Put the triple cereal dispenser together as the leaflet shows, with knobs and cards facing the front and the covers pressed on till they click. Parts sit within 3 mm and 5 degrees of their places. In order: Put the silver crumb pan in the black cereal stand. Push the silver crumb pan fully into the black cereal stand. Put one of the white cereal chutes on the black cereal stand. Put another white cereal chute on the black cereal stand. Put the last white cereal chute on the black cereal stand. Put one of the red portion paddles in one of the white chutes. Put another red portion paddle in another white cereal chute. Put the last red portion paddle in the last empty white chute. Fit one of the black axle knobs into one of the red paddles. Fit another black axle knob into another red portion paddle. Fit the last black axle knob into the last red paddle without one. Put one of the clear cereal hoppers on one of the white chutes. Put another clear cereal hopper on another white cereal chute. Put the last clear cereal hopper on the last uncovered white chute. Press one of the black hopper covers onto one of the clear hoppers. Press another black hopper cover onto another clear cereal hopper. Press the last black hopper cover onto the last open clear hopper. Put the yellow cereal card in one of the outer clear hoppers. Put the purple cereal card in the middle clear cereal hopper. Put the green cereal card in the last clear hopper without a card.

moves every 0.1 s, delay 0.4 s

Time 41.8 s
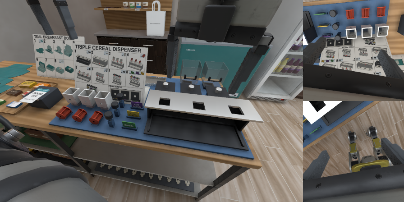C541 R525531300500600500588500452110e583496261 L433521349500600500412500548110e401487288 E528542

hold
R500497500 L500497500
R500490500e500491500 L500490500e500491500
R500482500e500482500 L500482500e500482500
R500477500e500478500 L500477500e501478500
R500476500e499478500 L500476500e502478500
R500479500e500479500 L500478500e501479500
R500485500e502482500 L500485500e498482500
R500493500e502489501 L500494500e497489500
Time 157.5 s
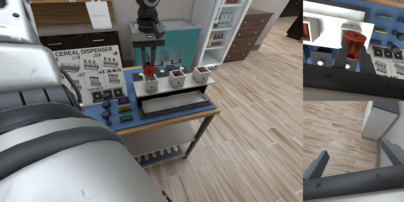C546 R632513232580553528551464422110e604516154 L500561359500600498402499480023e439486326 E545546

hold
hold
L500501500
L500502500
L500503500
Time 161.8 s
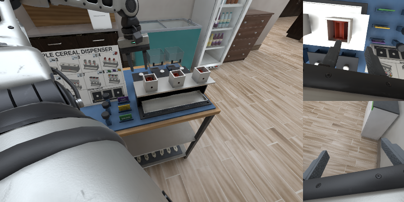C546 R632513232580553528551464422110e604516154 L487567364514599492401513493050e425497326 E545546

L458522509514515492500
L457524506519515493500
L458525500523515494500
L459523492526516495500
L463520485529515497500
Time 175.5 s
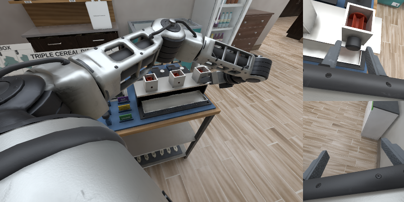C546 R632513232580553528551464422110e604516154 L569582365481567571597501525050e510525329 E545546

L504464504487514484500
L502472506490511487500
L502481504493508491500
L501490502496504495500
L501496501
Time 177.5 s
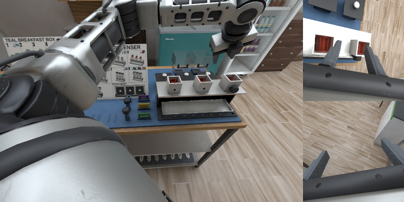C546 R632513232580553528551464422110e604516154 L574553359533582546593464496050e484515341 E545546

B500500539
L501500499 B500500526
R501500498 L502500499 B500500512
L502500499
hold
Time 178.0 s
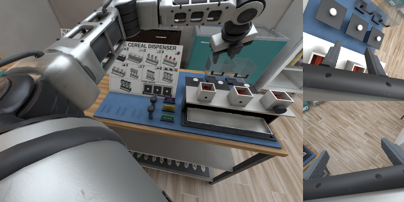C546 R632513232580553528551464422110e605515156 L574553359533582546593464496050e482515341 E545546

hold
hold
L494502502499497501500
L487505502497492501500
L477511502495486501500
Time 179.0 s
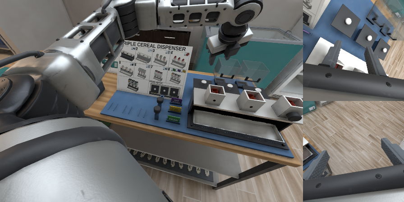C546 R632513232580553528551464422110e604516154 L568556360527584547593466509050e482515342 E545546

L456525484490472489500
L456524483490472486500
L457524483488471484500
L458524483486471481500
L459523482484472478500
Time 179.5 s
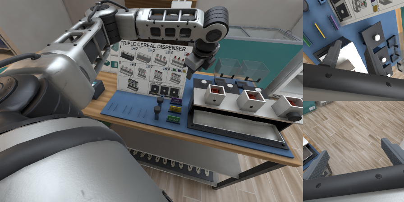C546 R632513232580553528551464422110e604516154 L545569355511590541574465558050e468521345 E545546

L460522481483473477500
L463522482482475477500
L467522484483479478500
L475520488486484482500
L483518492490490487500
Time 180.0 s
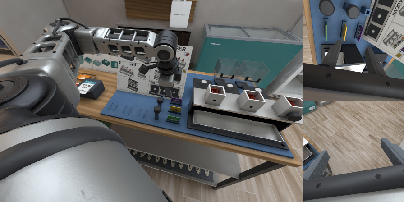C546 R632513232580553528551464422110e604516154 L521583346524593527519469593050e436530341 E545546

L491514496494495493500
L496510499498498497500
hold
L500502500
hold
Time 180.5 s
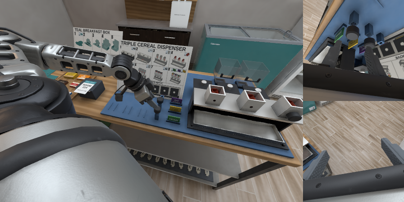C546 R632513232580553528551464422110e604516154 L505594338550586513478498597050e408529321 E545546

L500500500
hold
hold
L501501500
L503503500500499500500
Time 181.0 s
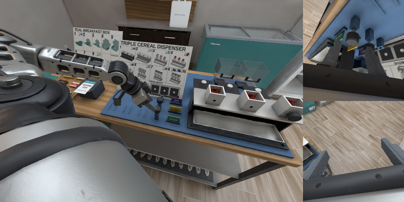C546 R632513232580553528551464422110e604516154 L504597338552585513476500597050e407528320 E545546

L505507500
L506509500500499500500
L507512501500499500500
L508514501
L507513501
L507511502500499500500
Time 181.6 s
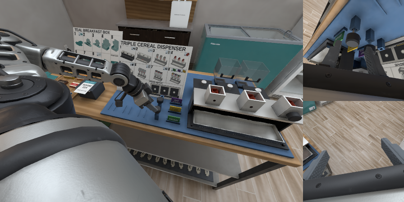C546 R632513232580553528551464422110e604516154 L505599338551585513475500597050e409529322 E545546

L505508502
L502505501
L501503500
hold
hold
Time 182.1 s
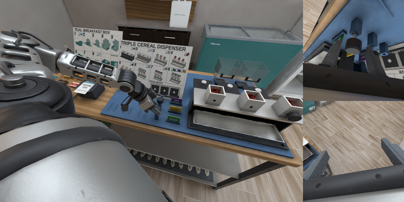C546 R632513232580553528551464422110e604516154 L509606339551585514474500596050e414531327 E545546

L500499500500500500473
hold
hold
hold
hold
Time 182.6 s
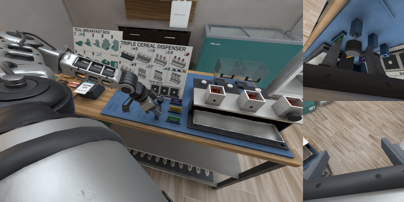C546 R632513232580553528551464422110e604516154 L510607339551585514473500596050e415532328 E545546

hold
L500497500
L499493500
L499487500
L500481500
L502476499500501501500
L504474498499501502500
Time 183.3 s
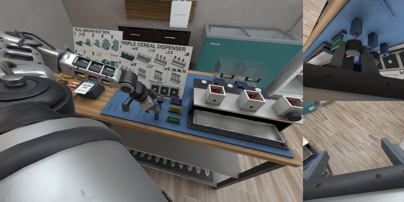C546 R632513232580553528551464422110e604516154 L510606339551585514473500596033e415532328 E545546

L510476493499502505500
L518478488501504508500
L527480483504509512500e541502532
L533483479507515515500e559497537
L536485477512521516500
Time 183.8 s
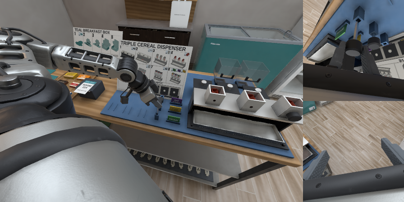C546 R632513232580553528551464422110e604516154 L511594338549586513474500597033e413530326 E545546

L537487476515525516500
L538488476516528516500
L540489475517530516500e584483506
L541490475517530515500
L541491475517530515500
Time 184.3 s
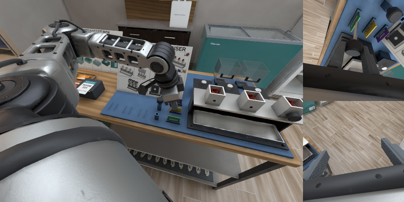C546 R632513232580553528551464422110e604516154 L527584327529594516504482598033e439530342 E545546

L541493474518530515500
L541495475518530515500
L542496476518529515500
L544497476519528514500e556486459
L544500477520526514500
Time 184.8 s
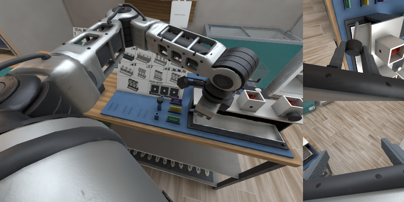C546 R632513232580553528551464422110e604516154 L549578313515592535563464569033e483522343 E545546

L544503480521525514500
L543508486522523514500
L540512492522521514500
L533514501520517512500
L526514509517512509500
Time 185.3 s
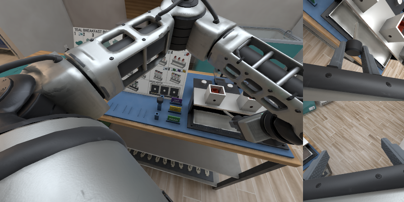C546 R632513232580553528551464422110e604516154 L571577301514580558594470518033e516515322 E545546

L517511514511508505500
L510508515506505503500
L504505513e499509506
L502502508e497509509
L501500505
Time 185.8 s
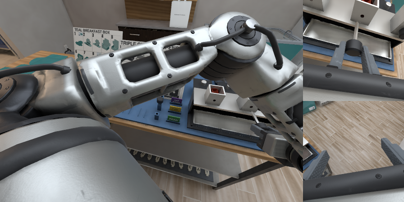C546 R632513232580553528551464422110e604516154 L591583299522555580597497476033e532519299 E545546

hold
hold
hold
hold
L501501500501500499500
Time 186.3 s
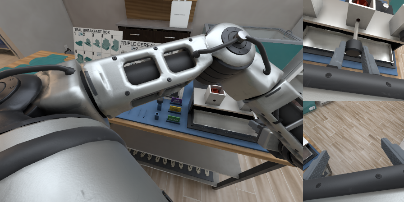C546 R632513232580553528551464422110e604516154 L593585304523553581596500473033e532523301 E545546

L501501501501499499500
L501501501
L501501502
L502501504
L502500506
L501500506
L501500506
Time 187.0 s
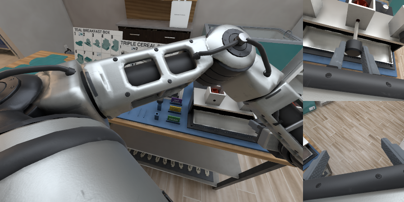C546 R632513232580553528551464422110e604516154 L594585304523552582596499474033e532524300 E545546

L502500506
L502500506500500500500
L501501504
L500501502
hold
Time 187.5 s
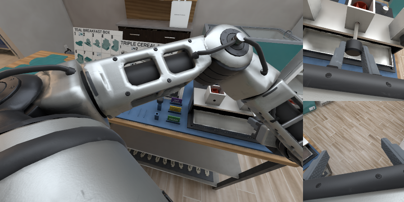C546 R632513232580553528551464422110e604516154 L595585307523552582596499474033e532524301 E545546

hold
L501501503
L502501505
L502501509
L503501512e497504507
L504501515e496507509
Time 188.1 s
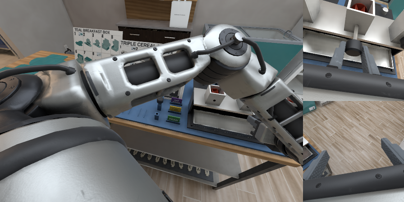C546 R632513232580553528551464422110e604516154 L595585309523551583596499474033e531524302 E545546

L504501516e496507509
L504501514
L503501513
L502501510
L502501506
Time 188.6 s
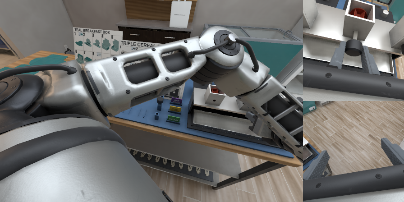C546 R632513232580553528551464422110e604516154 L597585314523551583596499474033e530525305 E545546

L501501504
hold
hold
L500501501
hold
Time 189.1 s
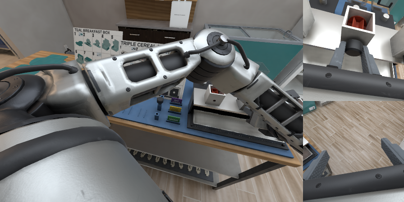C546 R632513232580553528551464422110e604516154 L599585320523552582596499474033e529527307 E545546

hold
L500502501500500500517
hold
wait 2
L500499499
L500497497
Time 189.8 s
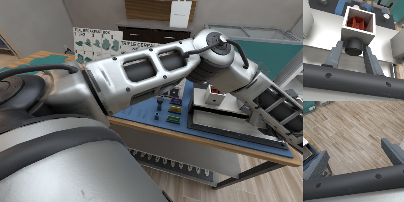C546 R632513232580553528551464422110e604516154 L599586321523552582596499473050e529527307 E545546

L498494493
L495491487498498497500
L491489483495495494500
L483487482491491488500
L474488484487486481500
L465492490483480474500
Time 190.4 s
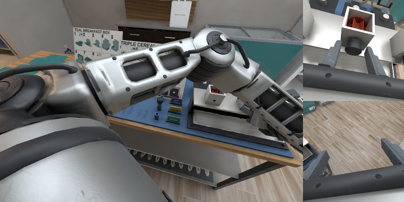C546 R632513232580553528551464422110e604516154 L598585319523552582596499473050e529526307 E545546

L459495497480475469500e472500535
L456497507479472468500e465503538
L455499514480470469500e459501538
L454501519480468470500e455505535
L455502522481467471500e449512534
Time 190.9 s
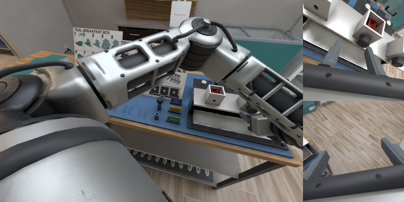C546 R632513232580553528551464422110e604516154 L586578311523562575594467498050e523523316 E545546

L455504525483466473500e445517530
L456505527484465474500e443518523
L457506527486465474500e443517517
L458506528488465475500
L458507528489465476500
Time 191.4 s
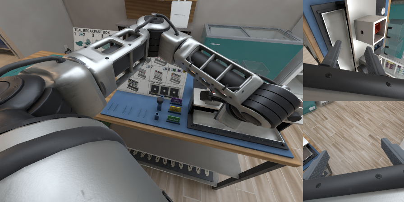C546 R632513232580553528551464422110e604516154 L564578317524574563552435556050e499526337 E545546

L458509528490465476500
L459511528492465476500
L459513526494466477500
L462517522496468478500
L467520518498471479500
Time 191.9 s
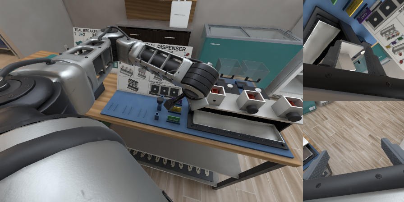C546 R632513232580553528551464422110e604516154 L540580333523579557472449582050e467535345 E545546

L474522513499477484500
L482521508499485489500
L491516504499492494500
L497511501500497498500
L500506500500499500500
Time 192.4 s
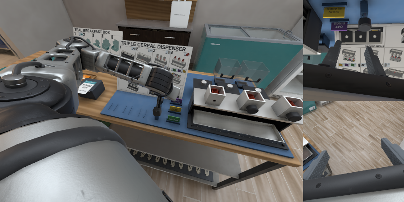C546 R632513232580553528551464422110e604516154 L517589348520576562410490542050e439540341 E545546

hold
hold
L500501500
L501503501
L501507502
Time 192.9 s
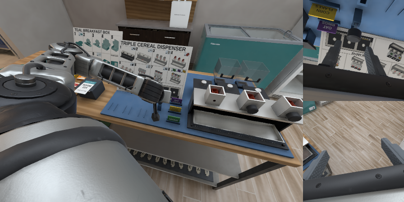C546 R632513232580553528551464422110e604516154 L512597350519574564404500528050e435542339 E545546

L501510503
L502512505
L503512507
L502512507
L501510505
